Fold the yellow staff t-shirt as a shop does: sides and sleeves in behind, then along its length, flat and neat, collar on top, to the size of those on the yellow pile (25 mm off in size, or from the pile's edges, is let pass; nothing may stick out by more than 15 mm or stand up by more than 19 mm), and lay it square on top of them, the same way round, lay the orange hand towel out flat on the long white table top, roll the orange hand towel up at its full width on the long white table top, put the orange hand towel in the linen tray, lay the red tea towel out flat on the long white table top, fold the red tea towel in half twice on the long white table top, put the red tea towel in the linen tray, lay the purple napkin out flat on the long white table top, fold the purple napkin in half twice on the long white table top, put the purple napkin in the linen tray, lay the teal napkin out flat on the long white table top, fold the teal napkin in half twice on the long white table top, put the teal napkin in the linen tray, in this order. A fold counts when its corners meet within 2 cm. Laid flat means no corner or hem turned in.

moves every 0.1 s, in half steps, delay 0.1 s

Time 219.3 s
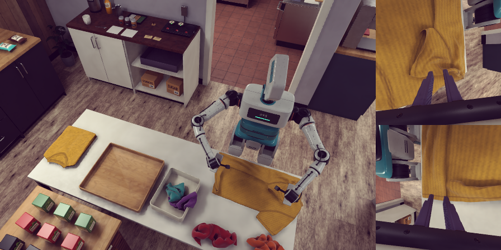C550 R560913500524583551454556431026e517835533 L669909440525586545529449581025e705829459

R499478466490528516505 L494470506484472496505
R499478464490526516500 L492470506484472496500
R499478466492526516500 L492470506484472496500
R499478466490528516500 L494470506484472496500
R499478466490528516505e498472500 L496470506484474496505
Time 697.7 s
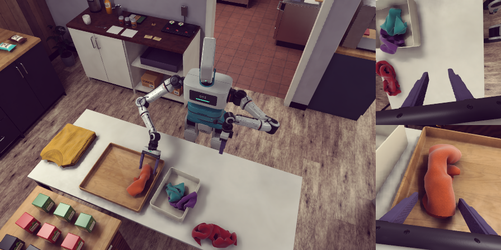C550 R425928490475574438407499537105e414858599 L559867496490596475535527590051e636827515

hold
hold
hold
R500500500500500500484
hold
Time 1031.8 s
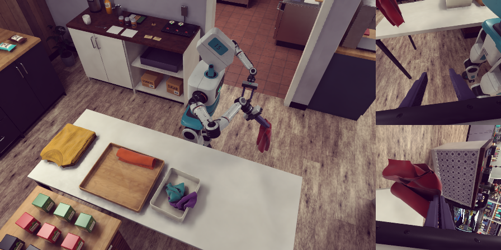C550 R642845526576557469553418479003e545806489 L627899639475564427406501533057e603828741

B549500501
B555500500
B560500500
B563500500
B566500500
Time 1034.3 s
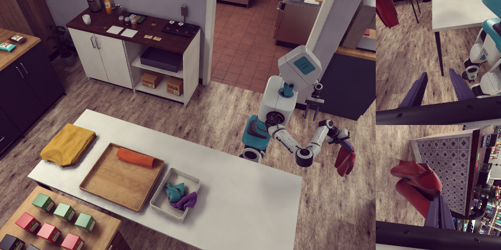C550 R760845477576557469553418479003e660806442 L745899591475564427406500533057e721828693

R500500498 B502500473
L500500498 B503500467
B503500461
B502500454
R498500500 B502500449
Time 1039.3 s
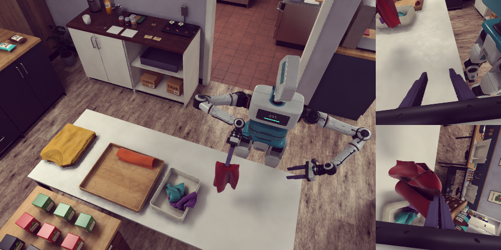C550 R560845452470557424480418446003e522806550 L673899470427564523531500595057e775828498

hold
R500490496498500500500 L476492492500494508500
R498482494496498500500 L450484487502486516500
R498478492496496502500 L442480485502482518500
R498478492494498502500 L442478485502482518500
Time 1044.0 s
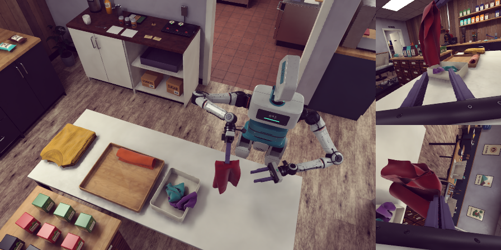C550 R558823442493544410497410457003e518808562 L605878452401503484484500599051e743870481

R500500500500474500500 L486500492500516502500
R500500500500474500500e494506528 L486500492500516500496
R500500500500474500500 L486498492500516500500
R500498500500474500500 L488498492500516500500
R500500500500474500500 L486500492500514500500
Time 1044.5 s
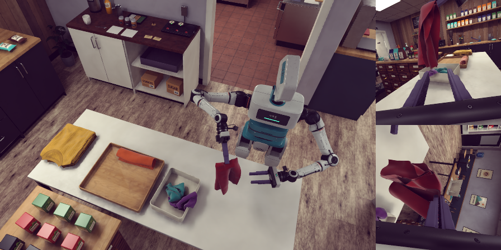C550 R558823442515544411507410456003e517811568 L601877449400502499499500600047e735873480

R500498502498474500500 L486498492500514500496
R500500502498474500500 L486498492500516500500
R500500502500474500500 L488498494500516500500
R500500502500474500500 L488498492500516500500
R500500502500476500500 L490498492500514500500
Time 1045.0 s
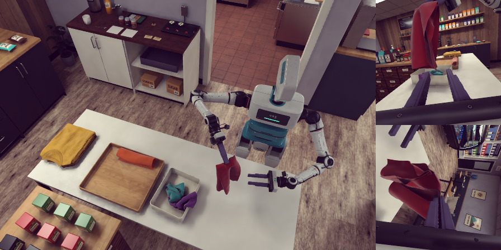C550 R558823442536544418517410460003e516814568 L598877447401502514514500599043e726873475

R500500502498484500500 L492498496500508502500
L498500500500502500503
hold
hold
L500500498500500500495
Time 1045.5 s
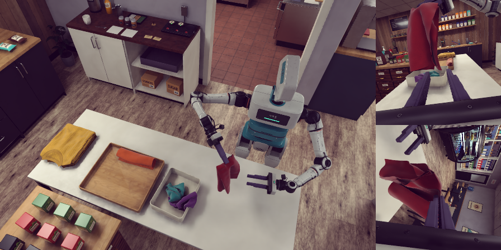C550 R558823443544543421521410462003e516815567 L597877447402502520520500598046e724873474

hold
L500500500
L500500502500500500505
hold
hold
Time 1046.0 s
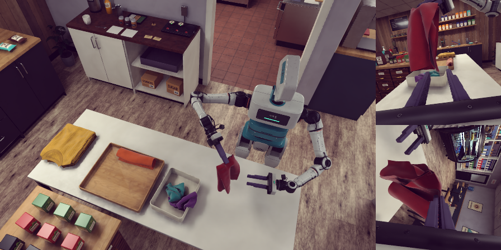C550 R558823443544543421521410462003e516815567 L597876446402502520520500598041e724873474

hold
hold
hold
hold
hold
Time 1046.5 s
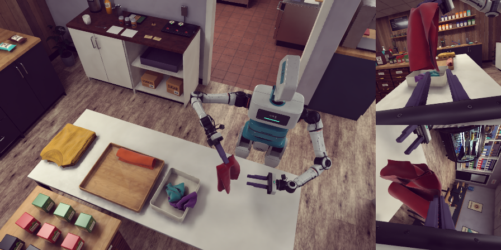C550 R558823443544543421521410462003e516815567 L597877446402502520520500598041e724873474

hold
hold
hold
hold
hold
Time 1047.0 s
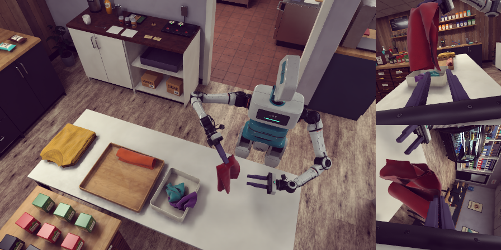C550 R558823443544543421521410462003e516815567 L597877446402502520520500598041e724873474

hold
hold
hold
L486492504500500500496
L472482510500500500492
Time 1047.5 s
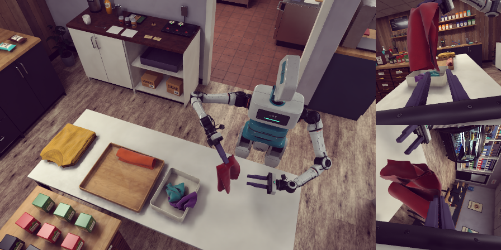C550 R558823443544543421521410462003e516815567 L596876447402502520520500598041e723873474

L466476513
L466478513500500500497
L466478513
L468480513
L470486508
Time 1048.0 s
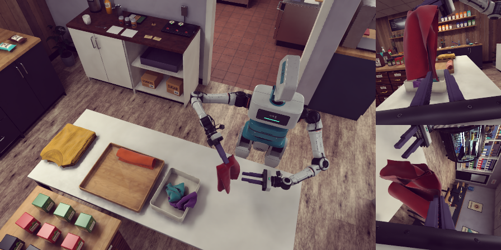C550 R558823443544543421521410462003e516815567 L586870450402502520520500598030e718871471

L472498506
L470502507
L470502505
L472502504
L474504506
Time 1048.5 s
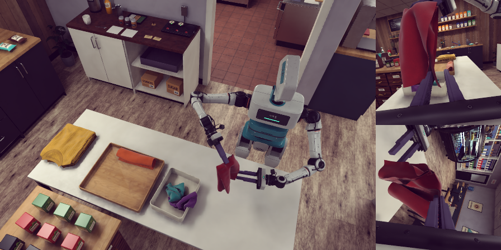C550 R558823443544543421521410462003e516815567 L578870452402502520520500598030e711872471

L482510506
L490516504e492504500
L492518502e494506502
L492518502e492508504
L492520502e492508508
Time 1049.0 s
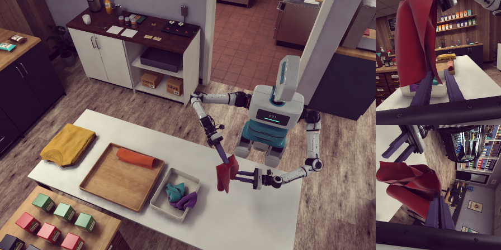C550 R558823443544543421521410462003e516815567 L575874453402502520520500598030e707873471

L494518502
hold
L500504500
hold
L500500500
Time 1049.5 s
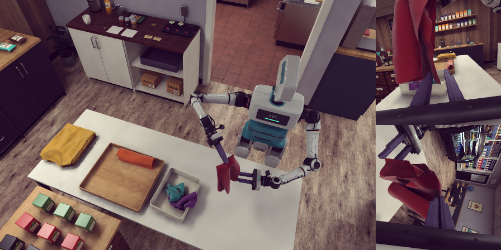C550 R558823443544543421521410462003e516815567 L574876453402502520520500598030e706874472

hold
hold
hold
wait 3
L496500500500500500496
L494500502500500500493
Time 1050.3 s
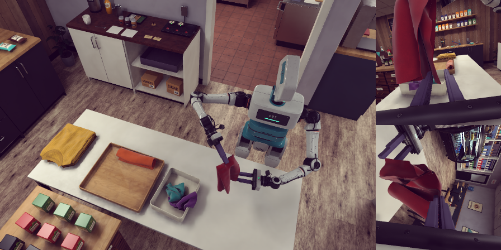C550 R558823443544543421521410462003e516815567 L574876453402502520520500598030e706874472

L492500502
L494500500
L496500500
hold
hold
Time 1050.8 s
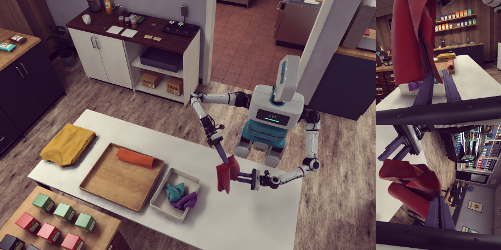C550 R558823443544543421521410462003e516815567 L572876454402502520520500598023e705874472

L500500500500500500492
hold
hold
hold
L500500500500500500492
L500500498500500500492
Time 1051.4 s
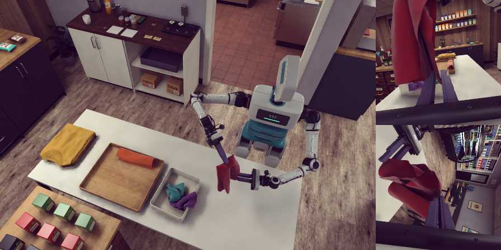C550 R558823443544543421521410462003e516815567 L572876454402502520520500598006e705874472

L500500498500500500504
hold
L500500500500500500495
hold
hold
hold
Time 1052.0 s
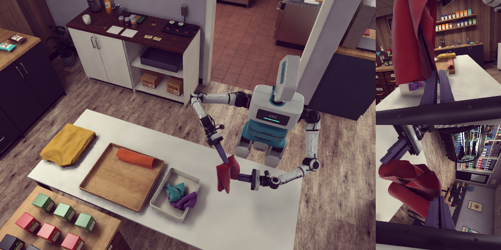C550 R558823443544543421521410462003e516815567 L572876453402502520520500598006e705874472

hold
hold
hold
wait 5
R500510500 L526484494488496496500
R500520502 L554470487478492492500
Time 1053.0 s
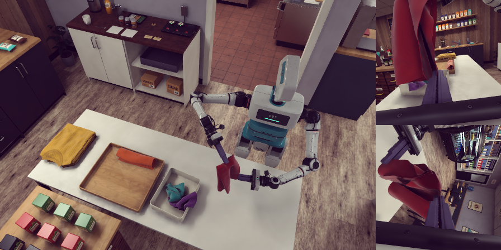C550 R557824443544543421521410462003e516815567 L574875453402503518519503598002e708873471

R500522504 L568462485474490492500
R500520502 L566462487474492492500e578446477
R498522502 L562462485474492490500
R498524502 L560460485474492490500
R500526504 L548456487474492492500
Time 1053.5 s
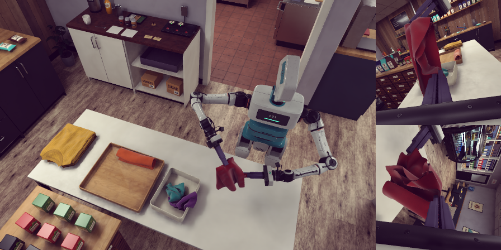C550 R557830443544543421521410462003e516818569 L592865448401515507511527596002e729858466

R502528504 L534452487476492492500
R502530504 L528452488476492492500
R502532504 L528450488476494492500e530416490
R502532504 L528448488476492492500e528416494
R504530504 L528448486474492490500
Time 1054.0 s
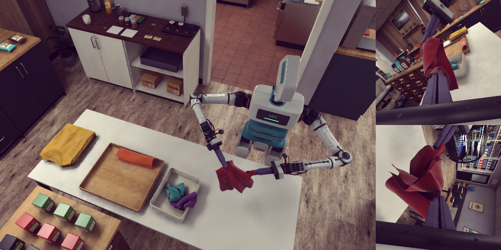C550 R558839444544543421521410462003e515820571 L601851445403522494506548587002e739836463

R504530502 L526450486476492490500
R502528502502500500515 L526450486476492492500
R498518504502500500508 L520454490478492492500
R498506506500500502519 L512456492480492492500
R498502506 L508458490480492494500
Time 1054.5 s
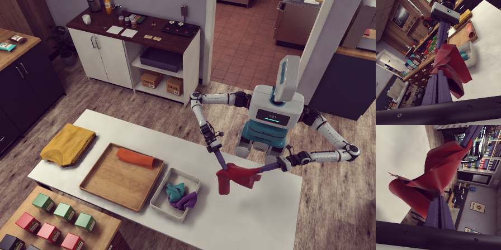C550 R558844445543544421521410462013e515822572 L606838441406527482504566575002e743826464

R498502506500500500519 L510458492480492494500
R498502504 L510458492480494494500
R496502508500500498510 L510458492480494494500
R490504520504504488500 L504456494480492494500
R487504532508506476505 L500454498480492494500
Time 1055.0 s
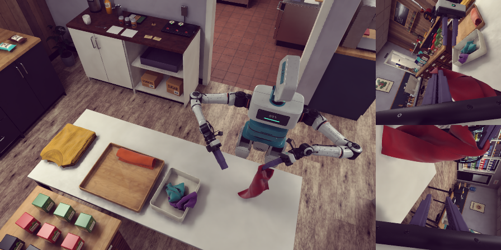C550 R557845448544543421517410461037e515822576 L609826439409528470504579562002e743821464

R483504536507508470500 L498452500480494492500
R483504536507508470504 L498452498480494492500
R483504536510506472500 L498452496480492494500e486466496
R481504536510506472505 L500452496480492494500
R481504536509508470500 L500452498482492494500
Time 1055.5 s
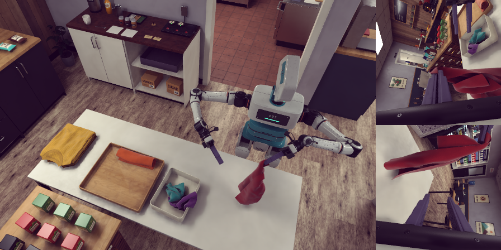C550 R552846458549536421489412453051e516824587 L608813439413527459505589546002e739813462

R485508536509508470500 L498450498480492494500
R497518534509506470500 L496450498480494494500
R513532534509506468503 L494450498480494494500
R521540532509508466500 L494450500480492492500
R519542532511510466500 L494448500480492492500
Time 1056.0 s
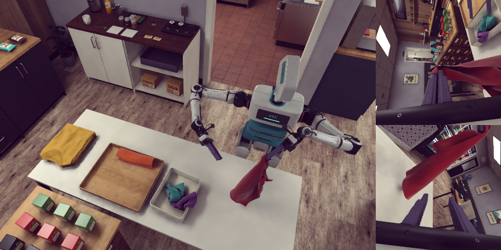C550 R553853468553527420460425448054e519825597 L607800438417523449509595529002e733805462

R519540534511508466500 L494448500480492494500
R521540534509508466504 L494448498480494494500
R519540532509508466500 L494448498480494494500
R518538530509508466500 L494450498482494494500e480464508
R526538522511508466500 L494452500488496498500e484466510
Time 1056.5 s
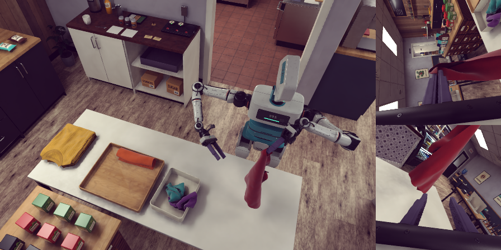C550 R558864477553517417434448446058e521825603 L606786438422518440513598512002e727795463

R534540509511508466500 L496454498496498500500
R542540503509508466500 L496456498
R540540503509508466500 L496454498
R538540505511508466500 L498454500
R538538503511508466500 L498454500
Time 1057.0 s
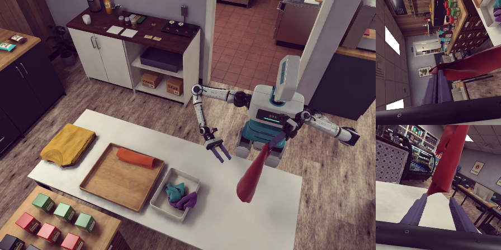C550 R569874479551508414417478449058e519828598 L604773437423517439513599510002e724789465

R536540501509508466500 L498454498
R532538501509508468500 L496458498
R518524502506506482500 L496474498
R506506502502502494500
hold
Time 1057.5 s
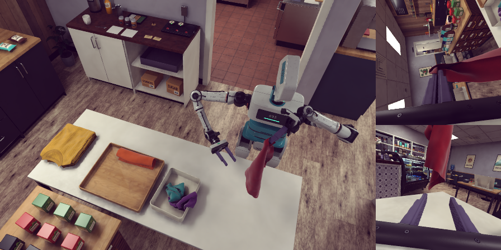C550 R575882479547503412412500453058e518832591 L604764437423517439513599510002e721785466

hold
hold
hold
hold
hold
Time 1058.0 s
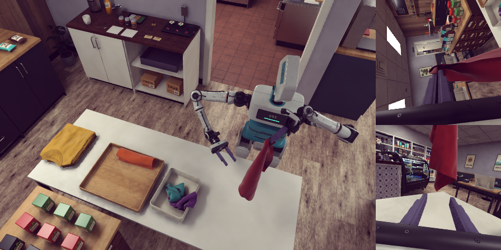C550 R575882479547503412412500453058e518832591 L604765437423517439513599510002e721786466

hold
hold
hold
hold
hold
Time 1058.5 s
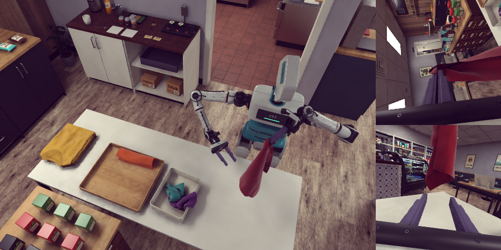C550 R575882479547503412412500453058e518832592 L604765437423517439513599510002e721786466

hold
hold
hold
hold
hold
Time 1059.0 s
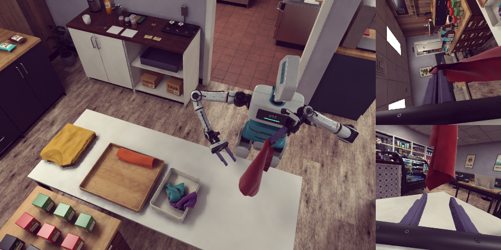C550 R575882479547503412412500453058e518832592 L604765437423517439513599510002e721786466

hold
hold
hold
hold
hold
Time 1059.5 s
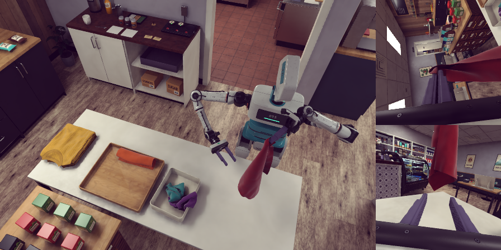C550 R575882479547503412412500453058e518832592 L604765437423517439513599510002e721786466

hold
hold
hold
hold
hold
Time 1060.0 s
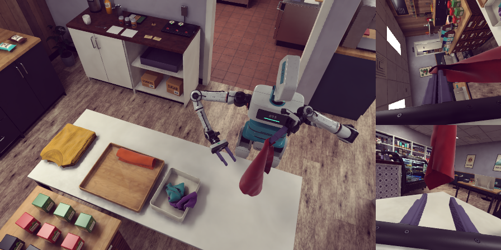C550 R575882479547503412412500453058e518832592 L604765437423517439513599510002e721786466

hold
hold
hold
hold
hold
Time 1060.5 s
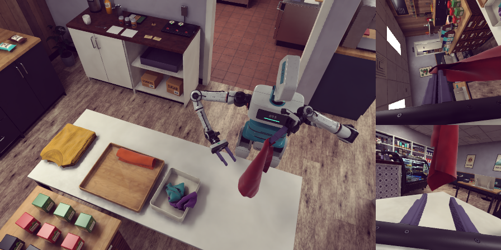C550 R575882479547503412412500453058e518832592 L604765437423517439513599510002e721786466

hold
hold
hold
hold
hold
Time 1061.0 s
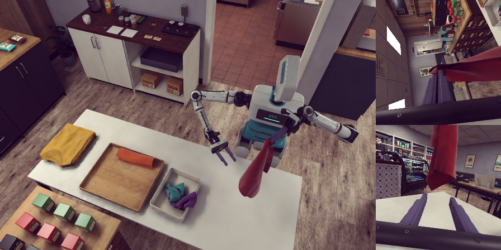C550 R575882479547503412412500453058e518832592 L604765437423517439513599510002e721786466

hold
hold
hold
hold
hold
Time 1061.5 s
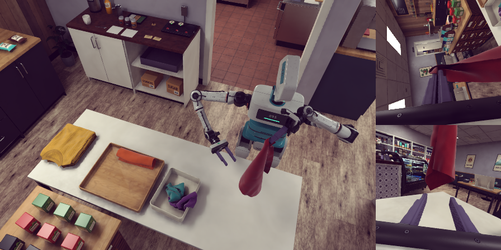C550 R575882479547503412412500453058e518832592 L604765437423517439513599510002e721786466

hold
hold
hold
hold
hold
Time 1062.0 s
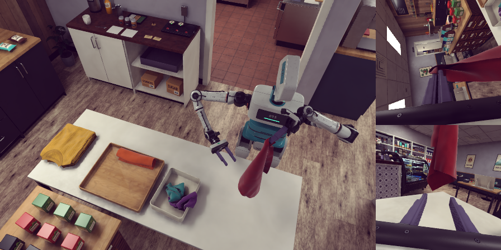C550 R575882479547503412412500453058e518832592 L604765437423517439513599510002e721786466

hold
hold
hold
hold
hold
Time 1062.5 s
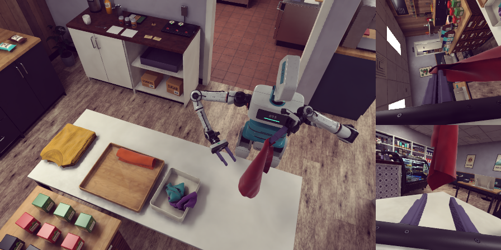C550 R575882479547503412412500453058e518832592 L604765437423517439513599510002e721786466

hold
hold
hold
hold
hold
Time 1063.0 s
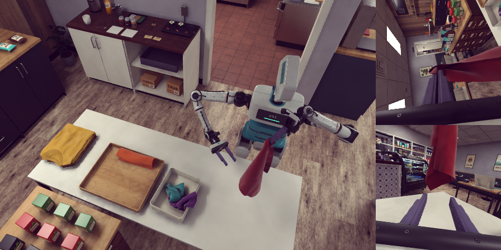C550 R575882479547503412412500453058e518832592 L604765437423517439513599510002e721786466

hold
R516498490500506500503e496502484 L506504490500486500500
R534494479500510500497 L510508480500472500500
R540492477500512500500 L512508478500466500500
R538494477500514500495 L512508478500466500500
R538494477500514500500 L514508478500466500500e464468515
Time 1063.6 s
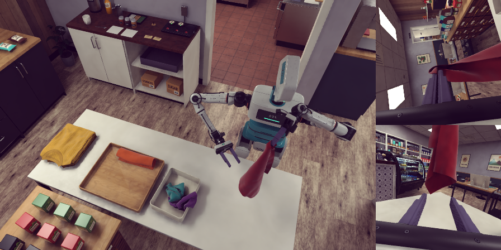C550 R583880474539503408408500461054e517835584 L606766433438517423511599513002e715781468

R538494477500512500500 L514510478500466500500
R536492477500512500500 L514508480500468498500
R536492479500512500497 L514510480500468498500
R538494479500514500507 L514508480500466500500
R538494477500514500500 L514508480498466500500
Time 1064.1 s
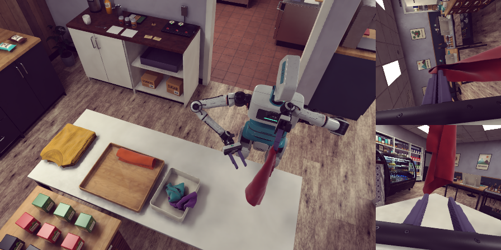C550 R593878468528502404404500472051e518843571 L609769427465517408506598516002e703774472

R538492477502512500500 L512508482498468500500
R538494479502512502500 L514510482500468500500
R538494479500512502500 L514510484500466500500
R538492477500514500496 L514508484500466500500
R536492477500514500500 L514508484500468500500
